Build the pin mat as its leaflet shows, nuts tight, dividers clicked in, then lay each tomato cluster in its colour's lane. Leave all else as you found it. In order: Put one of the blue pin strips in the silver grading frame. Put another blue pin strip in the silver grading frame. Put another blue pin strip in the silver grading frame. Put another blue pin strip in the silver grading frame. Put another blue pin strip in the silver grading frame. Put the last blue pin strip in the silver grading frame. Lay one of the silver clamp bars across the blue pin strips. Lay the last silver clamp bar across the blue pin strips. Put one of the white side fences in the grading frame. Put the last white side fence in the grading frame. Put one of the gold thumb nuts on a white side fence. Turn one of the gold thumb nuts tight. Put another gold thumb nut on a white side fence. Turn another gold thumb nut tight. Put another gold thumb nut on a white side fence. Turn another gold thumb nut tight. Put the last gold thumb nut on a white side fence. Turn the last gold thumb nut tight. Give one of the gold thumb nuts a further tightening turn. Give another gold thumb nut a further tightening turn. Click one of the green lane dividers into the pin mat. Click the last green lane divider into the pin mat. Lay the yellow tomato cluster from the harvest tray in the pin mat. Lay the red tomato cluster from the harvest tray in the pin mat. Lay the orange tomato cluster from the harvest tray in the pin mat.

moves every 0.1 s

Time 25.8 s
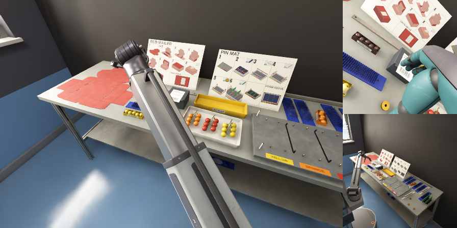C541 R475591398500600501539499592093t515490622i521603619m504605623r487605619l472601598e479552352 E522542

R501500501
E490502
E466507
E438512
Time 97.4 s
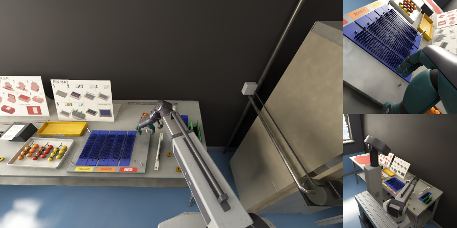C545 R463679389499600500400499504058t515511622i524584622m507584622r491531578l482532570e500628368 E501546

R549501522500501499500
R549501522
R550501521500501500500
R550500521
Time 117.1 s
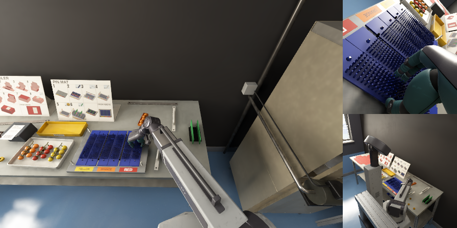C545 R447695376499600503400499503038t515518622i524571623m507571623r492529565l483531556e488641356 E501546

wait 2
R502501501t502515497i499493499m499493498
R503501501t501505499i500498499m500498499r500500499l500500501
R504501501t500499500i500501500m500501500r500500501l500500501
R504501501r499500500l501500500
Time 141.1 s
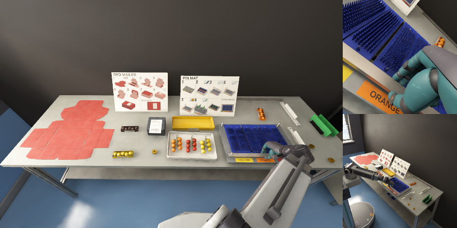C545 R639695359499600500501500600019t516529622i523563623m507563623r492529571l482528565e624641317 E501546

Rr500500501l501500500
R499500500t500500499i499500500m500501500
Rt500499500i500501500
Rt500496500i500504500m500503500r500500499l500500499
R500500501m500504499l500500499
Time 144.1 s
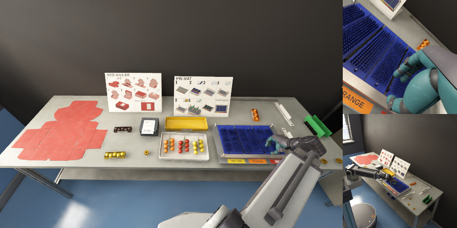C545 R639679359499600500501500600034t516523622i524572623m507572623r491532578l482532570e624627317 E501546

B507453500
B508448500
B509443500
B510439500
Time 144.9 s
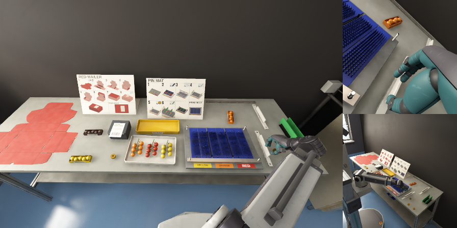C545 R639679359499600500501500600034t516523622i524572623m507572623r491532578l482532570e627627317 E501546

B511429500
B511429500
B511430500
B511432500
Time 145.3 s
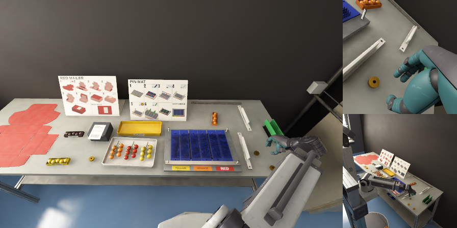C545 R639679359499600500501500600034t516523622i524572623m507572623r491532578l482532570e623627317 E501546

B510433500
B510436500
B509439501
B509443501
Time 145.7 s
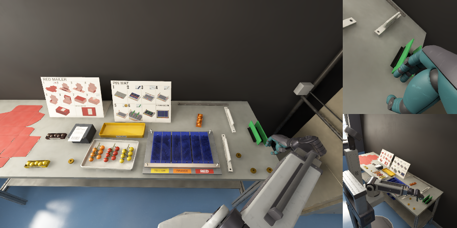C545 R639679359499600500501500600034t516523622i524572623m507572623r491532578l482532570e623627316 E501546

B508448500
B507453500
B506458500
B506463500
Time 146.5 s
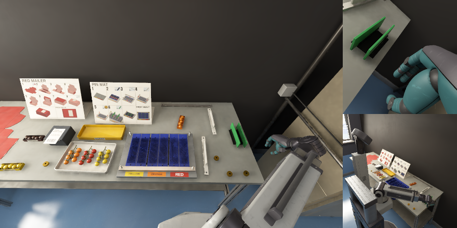C545 R638679359499600500501500600034t516523622i524572623m507572623r491532578l482532570e622627316 E501546

hold
hold
R497500503
R490500510
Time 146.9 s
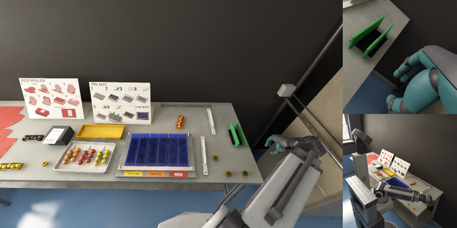C545 R639679359499600500501500600034t516523622i524572623m507572623r491532578l482532570e623627317 E501546

R480500518
R470500526
R462500532
R459500535
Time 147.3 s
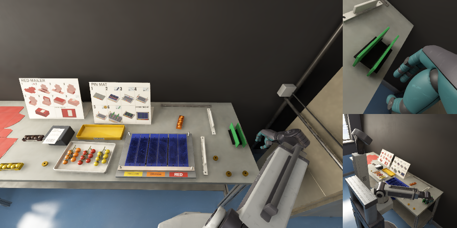C545 R626679370499600499501501600034t516523622i524572623m507572623r491532578l482532570e613627325 E501546

R459500536
R460500535
R460500535501501500500
R459501535
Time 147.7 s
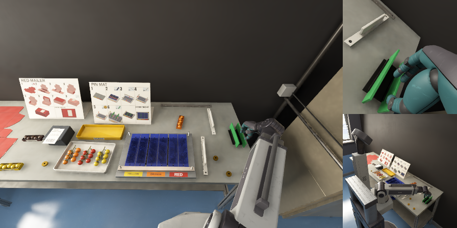C545 R609679385499600499501501600034t516523622i524572623m507572623r491532578l482532570e598627337 E501546

R459501535
R460500535
R460500535
R460500535
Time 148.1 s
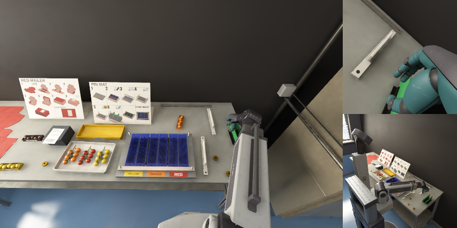C545 R591679401499600499502501600034t516523622i524572623m507572623r491532578l482532570e584627350 E501546

R460500535
R460500535
R460501535
R460501535
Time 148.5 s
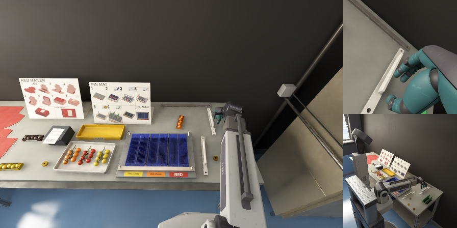C545 R575679414499600500502500600034t516523622i524572623m507572623r491532578l482532570e570628364 E501546

R460500535501500500500
R460500534
R460500534500500500500
R460500535
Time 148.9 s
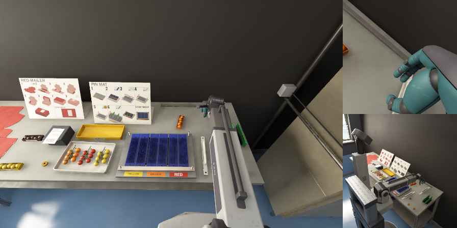C545 R555679431500600499502501600034t516523622i524572623m507572623r491532578l482532570e556628379 E501546

R460501535
R461501534501501500500
R461500534
R460500534
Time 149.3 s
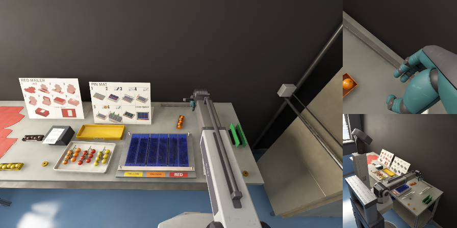C545 R537679447500600500503500600034t516523622i524572623m507572623r491532578l482532570e541628394 E501546

R460500534
R461500534
R461500534
R461500534
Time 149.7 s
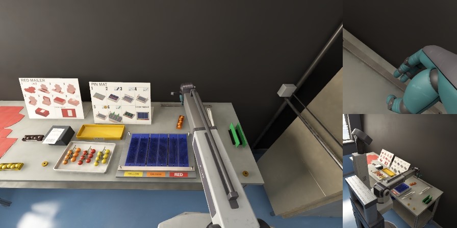C545 R522679460500600499503501600034t516523622i524572623m507572623r491532578l482532570e525628409 E501546

R462500533
R470500526
R479499518501500500500
R490499509
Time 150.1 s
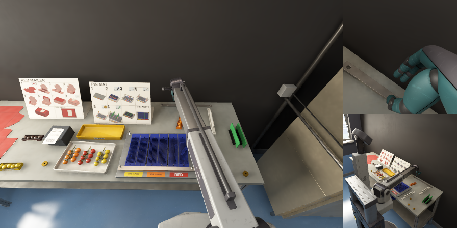C545 R507679473500600500503500600034t516523622i524572623m507572623r491532578l482532570e513628421 E501546

hold
hold
hold
hold
hold
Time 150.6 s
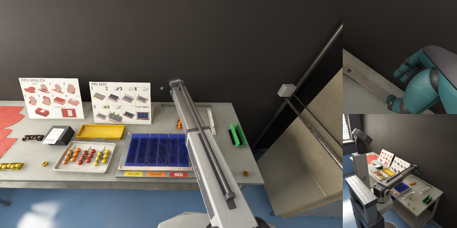C545 R505679474500600500503500600034t516523622i524572623m507572623r491532578l482532570e513628422 E501546

hold
R503499500
hold
hold
R512505501
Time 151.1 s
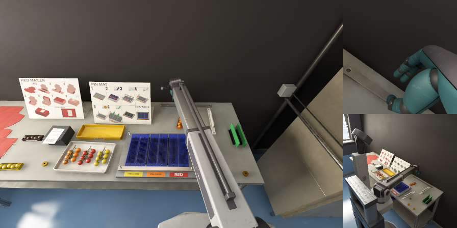C545 R505679474500600500503500600034t516523622i524572623m507572623r491532578l482532570e513628421 E501546

R523511503
R531515504
R535518505
R536518505500501500500
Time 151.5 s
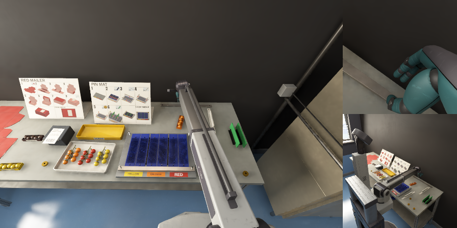C545 R516684475500600500503500600034t516523622i524572623m507572623r491532578l482532570e524634423 E501546

R535518505
R531520504
R525520503
R515520502
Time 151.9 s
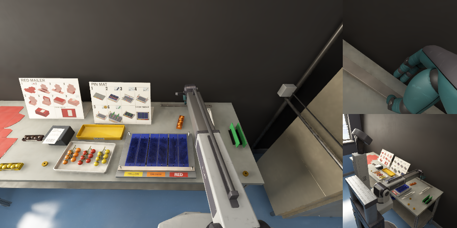C545 R531694477500600500503500600034t516523622i524572623m507572623r491532578l482532570e535641424 E501546

R507521501
R503520501
R501517500
R501510499
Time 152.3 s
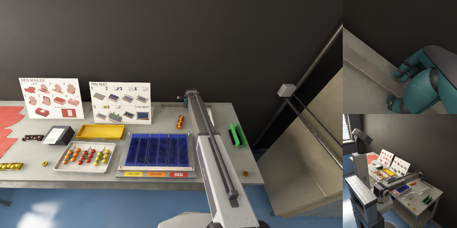C545 R532702478500600500503500600034t516523622i524572623m507572623r491532578l482532570e536649425 E501546

R501503500
hold
Rt499499501
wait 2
Rt499502500i500496500m500497500
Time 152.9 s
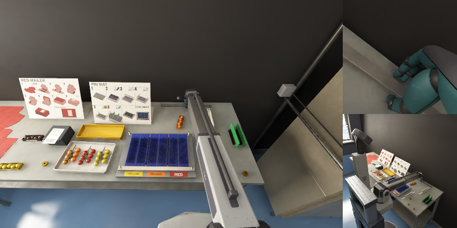C545 R532703478500600500503500600033t516524622i524572623m507572623r491532578l482532570e536649425 E501546

Rt499505500i500493500m500493500
Rt499509500i500490500m500490500
Rt499511500i500494500m500493500
Rt500507500i500498500m500495500
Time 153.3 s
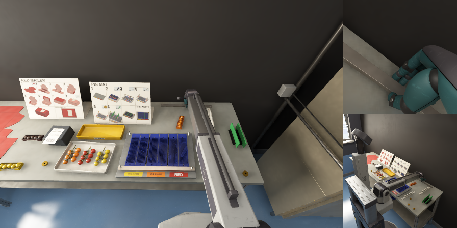C545 R532703478500600500503500600020t515528622i524564623m507564623r491532578l482532570e536649425 E501546

Rt500500499m500499500
Rt501513495i499492498m499493497r500499498l501500499
Rt503527489i498485496m499487494r501499496l501500497
Rt505536482i497481494m499482491l502499496
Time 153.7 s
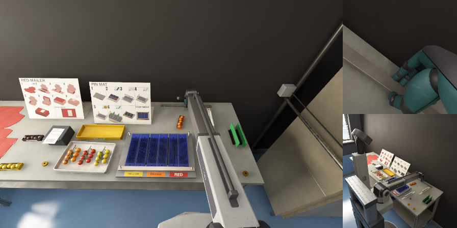C545 R532703478500600500503500600017t515530621i524562623m506562622r491531576l482532568e536649425 E501546

Rr500499496l502500496
Rr500499496l502500496
R500502501t504534483r500499496l501500496
Ri496482494r500499496l501499496
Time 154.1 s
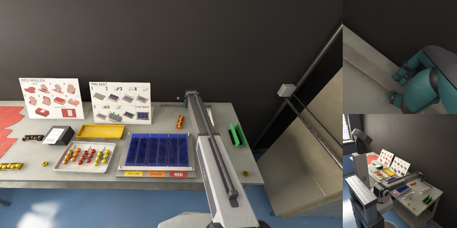C545 R533703478500600500504500600016t516531621i524562623m509561622r492530572l483531562e536649425 E501546

Rt503532485i497483495m497484493r500499496l500499496
Rt503529486i497484495m497486493r500499496l500500496
Rl501499504
Rl501500505
hold
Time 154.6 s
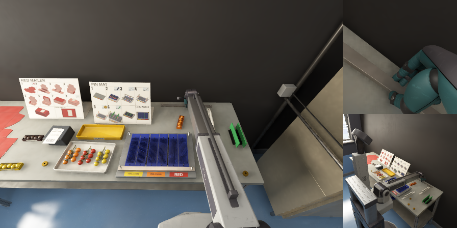C545 R532703478500600500503500600016t515531621i523562623m507562622r492529570l484530562e536649425 E501546

Rl501500505
hold
Rl502500504
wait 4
R501491501
R501480501
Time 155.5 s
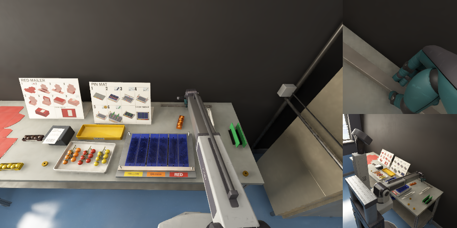C545 R532702478500600500503500600016t515531621i523562623m507562622r492529570l483529564e536648425 E501546

R501470500
R501467499
R500465500
R500467500
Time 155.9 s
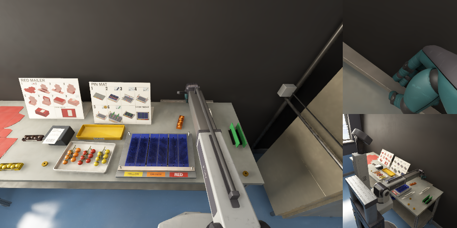C545 R532689477500600500503500600016t515531621i523562623m507562622r492529570l483529564e536637424 E501546

R501471501
R501478501
R501487500
hold
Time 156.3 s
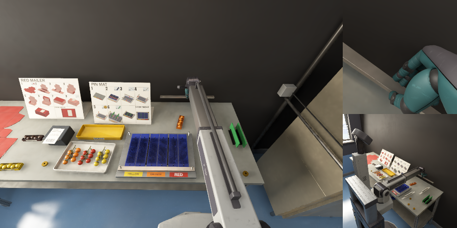C545 R532679478500600500503500600016t515531621i523562623m507562622r492529570l483529564e536628424 E501546

hold
hold
B500497500
B499490500
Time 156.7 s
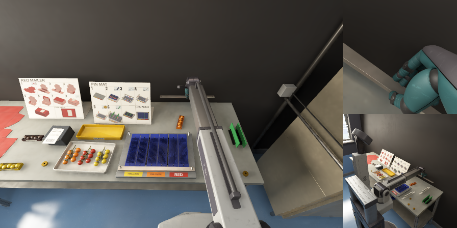C545 R533679477500600500503500600016t515531621i523562623m507562622r492529570l483529564e537628424 E501546

B499480500
B498470500
B497461500
B497453500
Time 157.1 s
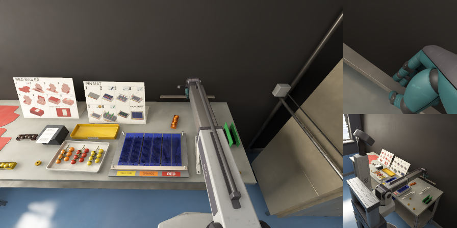C545 R533679477500600500503500600016t515531621i523562623m507562622r492529570l483529564e540628424 E501546

B497446500
B496440500
B496436499
B496434499
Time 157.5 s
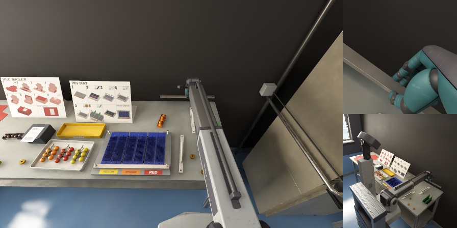C545 R533679478500600500503500600016t515531621i523562623m507562622r492529570l483529564e537628424 E501546

B496433500
B496435500
B496438500
B496443500
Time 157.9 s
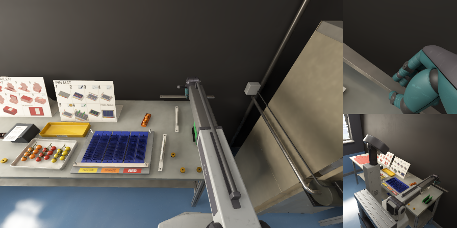C545 R532679478500600500503500600016t515531621i523562623m507562622r492529570l483529564e536628424 E501546

B497449500
B497457500
B497466500
B498475500
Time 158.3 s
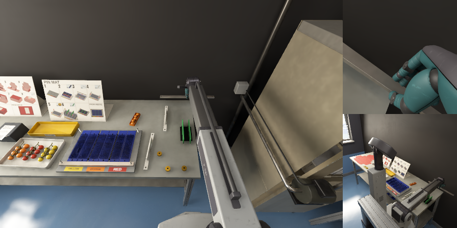C545 R532679477500600500503500600016t515531621i523562623m507562622r492529570l483529564e537628424 E501546

B499485500
hold
hold
hold
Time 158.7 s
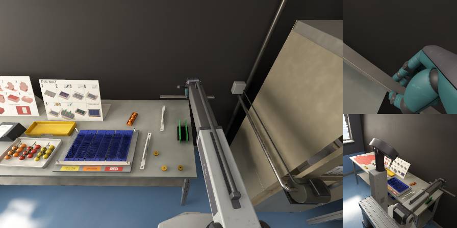C545 R532679478500600500503500600016t515531621i523562623m507562622r492529570l483529564e536628424 E501546

hold
hold
R490499493
R477499486
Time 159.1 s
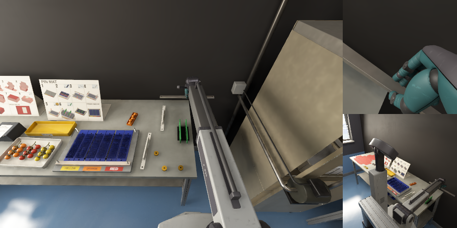C545 R532679477500600500504500600016t515531621i523562623m507562622r492529570l483529564e534628423 E501546

R466498480
R459498476
R456499474
R456499474
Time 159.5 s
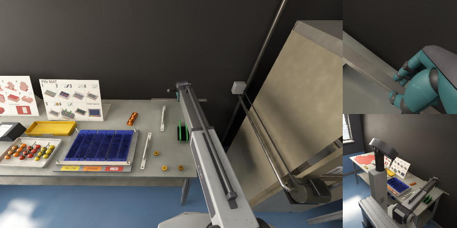C545 R513679467500600501504499600016t515531621i523562623m507562622r492529570l483529564e520628414 E501546

R456499474
R456499474
R456499474
R457498474499499500500
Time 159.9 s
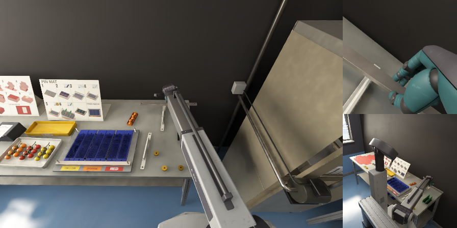C545 R493679455500600501504499600016t515531621i523562623m507562622r492529570l483529564e503628403 E501546

R457498474
R456499474
R456499474
R457499474
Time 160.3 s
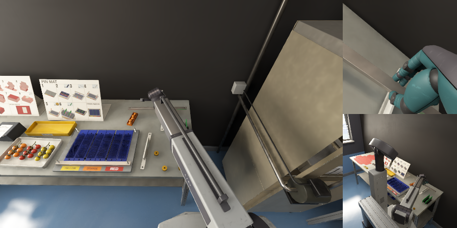C545 R476679445501600500503500600016t515531621i523562623m507562622r492529570l483529564e486628393 E501546

R457499474
R456499474
R456498474
R457498474
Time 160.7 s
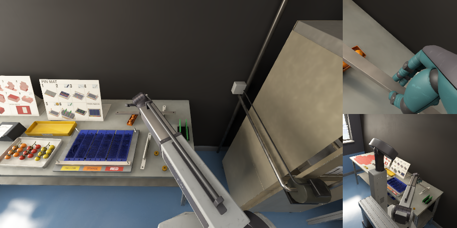C545 R453679432500600500503500600016t515531621i523562623m507562622r492529570l483529564e469628383 E501546

R457499474
R456499475
R456499475
R456499474
